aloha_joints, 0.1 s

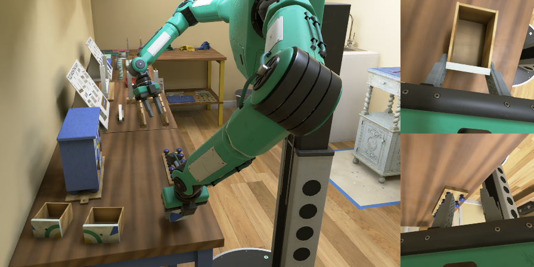R joints 79 63 -116 103 110 -61 -107, 424 -316 134, -34 37 -86, -73 -69 -1, 41. L joints 59 75 -117 118 -114 17 -28, 335 291 59, 15 -52 -84, -96 -27 0, 58. Torso joints 854. Base. Camera 343 1092 625, -7 -92 -39, -100 7 1
[1.031, 1.301, -2.049, 2.067, -1.992, 0.292, -0.493, 0.53, 1.386, 1.103, -2.019, 1.801, 1.927, -1.062, -1.861, 0.37, 0.854, 0.000, 0.000, 0.000]

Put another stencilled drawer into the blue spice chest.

[0.955, 1.274, -1.913, 2.125, -2.222, 0.389, -0.168, 0.44, 1.385, 1.103, -2.019, 1.800, 1.928, -1.062, -1.861, 0.37, 0.854, 0.000, 0.000, 0.000]
